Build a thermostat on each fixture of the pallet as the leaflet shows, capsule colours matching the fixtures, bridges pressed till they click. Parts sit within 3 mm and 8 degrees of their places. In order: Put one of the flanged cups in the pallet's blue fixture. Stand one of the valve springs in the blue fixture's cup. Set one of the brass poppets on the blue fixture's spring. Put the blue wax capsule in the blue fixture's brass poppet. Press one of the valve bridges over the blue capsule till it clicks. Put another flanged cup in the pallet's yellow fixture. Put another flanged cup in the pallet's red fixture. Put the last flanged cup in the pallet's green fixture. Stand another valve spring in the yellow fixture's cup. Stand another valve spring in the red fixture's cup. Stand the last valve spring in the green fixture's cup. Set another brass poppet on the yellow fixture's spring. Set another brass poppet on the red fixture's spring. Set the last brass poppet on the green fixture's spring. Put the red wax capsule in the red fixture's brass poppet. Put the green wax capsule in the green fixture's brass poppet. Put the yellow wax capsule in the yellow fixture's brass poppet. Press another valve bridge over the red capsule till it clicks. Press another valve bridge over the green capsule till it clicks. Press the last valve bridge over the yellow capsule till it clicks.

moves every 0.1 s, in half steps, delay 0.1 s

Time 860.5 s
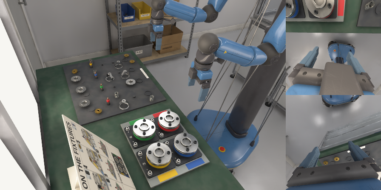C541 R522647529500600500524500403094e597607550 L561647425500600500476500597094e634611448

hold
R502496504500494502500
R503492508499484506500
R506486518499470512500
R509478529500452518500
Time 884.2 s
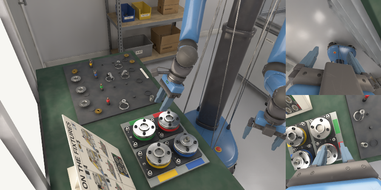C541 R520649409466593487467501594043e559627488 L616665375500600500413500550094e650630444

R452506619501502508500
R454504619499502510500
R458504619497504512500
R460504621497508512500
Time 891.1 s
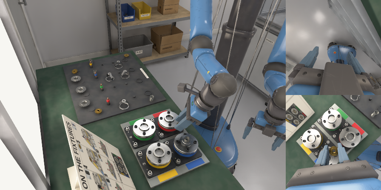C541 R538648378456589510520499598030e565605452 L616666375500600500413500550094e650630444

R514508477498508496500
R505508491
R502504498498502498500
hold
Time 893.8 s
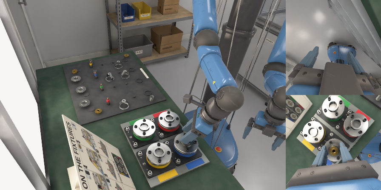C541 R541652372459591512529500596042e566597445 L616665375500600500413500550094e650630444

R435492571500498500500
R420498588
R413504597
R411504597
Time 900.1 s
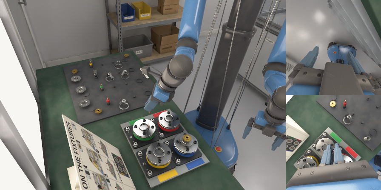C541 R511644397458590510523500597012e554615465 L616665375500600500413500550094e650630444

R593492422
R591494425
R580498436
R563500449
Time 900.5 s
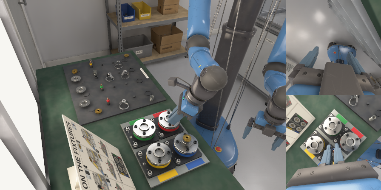C541 R532643379458590510523500597012e562605452 L616665375500600500413500550094e650630444

R539506470
R519508486
R505506493500498500500
R500502498
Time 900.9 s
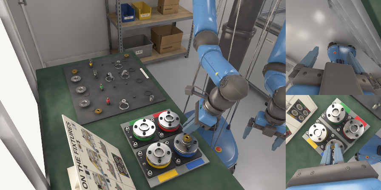C541 R542644372458590510522500597012e566598446 L616666375500600500413500550094e650630444

hold
hold
hold
hold
hold
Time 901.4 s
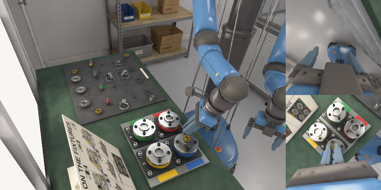C541 R542644371458590509522500598012e566597446 L616665375500600500413500550094e650630444

R500508502
R500518502
R500524500
R500524500
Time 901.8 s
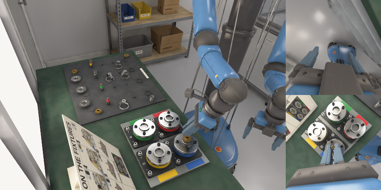C541 R542647372458590510522500598012e566598446 L616665375500600500413500550094e650630444

R500522500
R500520500
hold
hold
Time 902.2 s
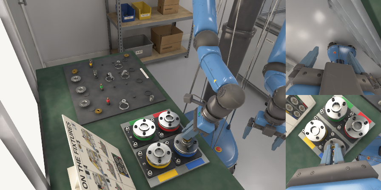C541 R542652371458590510522500598012e566598446 L616665375500600500413500550094e650630444

hold
R500500502
R500500502500500500512
hold
hold
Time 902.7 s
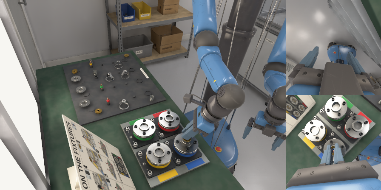C541 R542652372458590509522500598012e566598446 L616665375500600500413500550094e650630444

hold
hold
hold
R500496500
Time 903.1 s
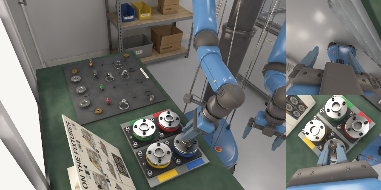C541 R542652372458590509522500598024e566598446 L616665375500600500413500550094e650630444

R500486500
R500476500
R493472509
R480476522500500502534
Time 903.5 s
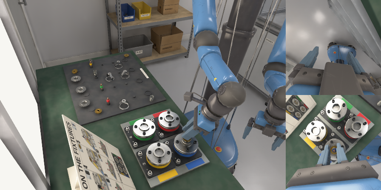C541 R542649372458590509522500598024e566598446 L616665375500600500413500550094e650630444

R458484546500498504500
R439494568502496504500
R426502582503496506500
R418506589501498508500
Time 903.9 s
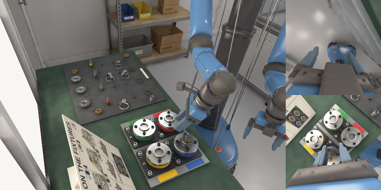C541 R533645381457590509520500598045e563607454 L616666375500600500413500550094e650630444

R419510595503500506500
R423510596503504506500
R427508598503506506500
R430508601502510504500
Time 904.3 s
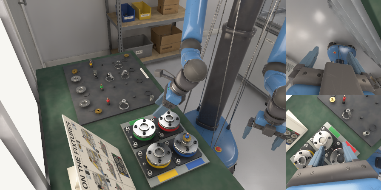C541 R515647401453588509520500598058e558619471 L616665375500600500413500550094e650630444

R432508603502514504500
R434508603500516504500
R436508605500518502500
R440508606502520502500
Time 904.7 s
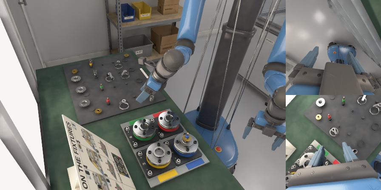C541 R500649424452586514529501596058e555626486 L616665375500600500413500550094e650630444

R444508608502520502500
R447506610500522502500
R451506611500526500500
R455508613502528500500
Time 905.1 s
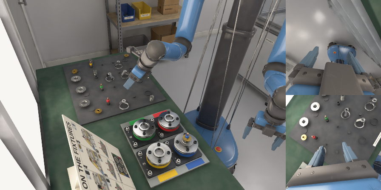C541 R487651448454586522543501590058e554630498 L616665375500600500413500550094e650630444

R459508615502530500500
R463508616500532498500
R468508618498532498500
R472506617498532498500
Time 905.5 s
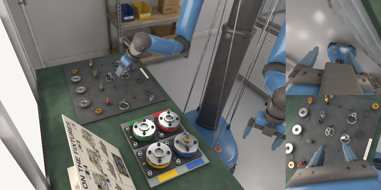C541 R478653474461587531563500578058e554631506 L616665375500600500413500550094e650630444

R474508619500534498500
R475510615500534500500
R478512597500530500500
R483512574500522500500
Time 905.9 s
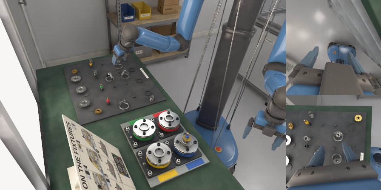C541 R472655500471588538580500560058e555632512 L616665375500600500413500550094e650630444

R488512545500514500500
R494512523500508500500
R497508508
hold
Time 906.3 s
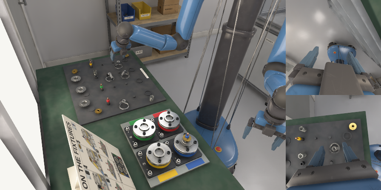C541 R469657512477588541587500549058e554632513 L616665375500600500413500550094e650630444

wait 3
R500500500
hold
hold
R500504500500504500500
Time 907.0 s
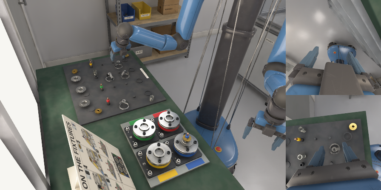C541 R469658512477588541587500549058e554632513 L616665375500600500413500550094e650630444

R500512502500508500500
R500522502500506500500
R500530500
R500534500
